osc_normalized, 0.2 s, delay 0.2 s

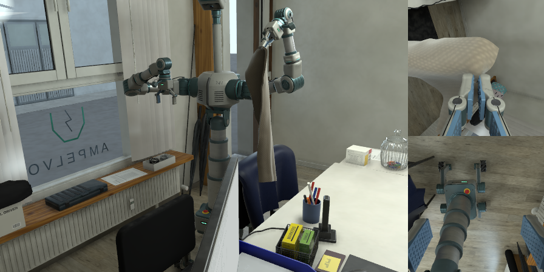R 360 -128 1174, 0 0 -100, 0 -100 0, 96. L 431 463 1476, 79 -15 -60, 54 -31 78, 4. Base. Camera 1949 1033 1539, -83 -48 -27, -49 87 -4

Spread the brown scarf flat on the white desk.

[0.001, -0.004, -0.001, 0.000, 0.000, 0.000, -1.00, 0.000, -0.007, 0.002, 0.000, 0.000, 0.000, 0.85, 0.001, -0.003, 0.001]
